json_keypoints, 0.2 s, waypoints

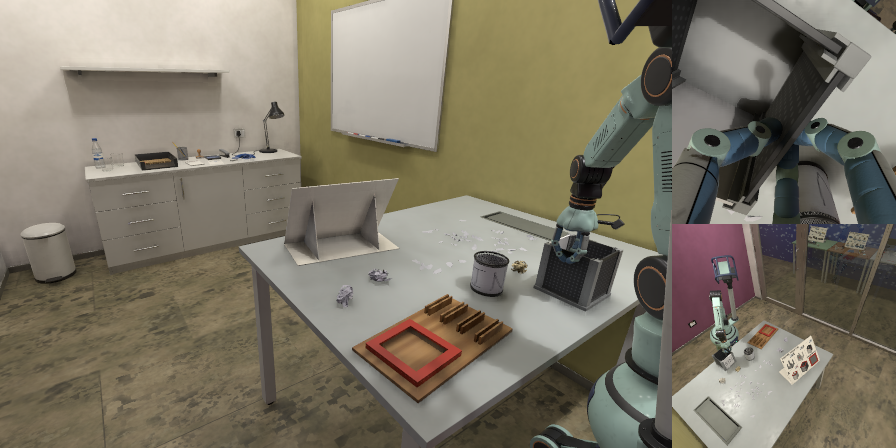R 246 -215 136, 0 -1 -100, 2 100 -1, 4, tips 0 -10 147, 7 7 146, -6 7 146. Base. Camera -164 864 594, 77 -53 -36, -56 -83 1
{"arm": {"points": [246.1, -214.7, 255.8, 245.4, -227.4, 135.8, 245.9, -203.4, 135.7], "thumb": [0.0, -10.3, 146.8], "index": [7.1, 7.2, 145.5], "middle": [-6.5, 7.1, 146.3]}, "base": [0.0, 0.0, 0.000]}

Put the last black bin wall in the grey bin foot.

{"arm": {"points": [246.1, -215.7, 254.8, 245.2, -239.6, 134.9, 246.0, -193.2, 134.7], "thumb": [0.0, -27.3, 146.8], "index": [21.1, 14.2, 146.5], "middle": [-21.5, 14.1, 146.3]}, "base": [-0.1, 0.0, 0.000]}
